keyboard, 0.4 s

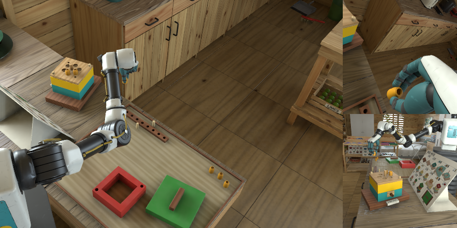R -107 1058 1215, 0 100 0, 1 0 100, 15, tips 15 31 124, 24 61 125, 6 61 125, -10 43 55, -22 42 51. Base. Camera 1288, 7 72 69, 100 -10 0

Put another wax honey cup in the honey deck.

> a4 f2 w5 x15 B 70 23 7.4
